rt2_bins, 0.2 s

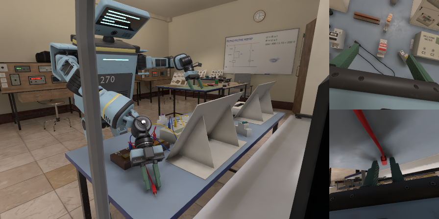R 726 -262 18, 63 -31 -71, 44 90 -1, 26. L 415 447 244, 50 0 -87, 0 -100 0, 110. Base. Camera 1098 -587 390, -68 70 -24, 72 69 -1

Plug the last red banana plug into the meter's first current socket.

0 128 128 128 128 128 128 255 128 128 128 128 128 128 0 128 128 128
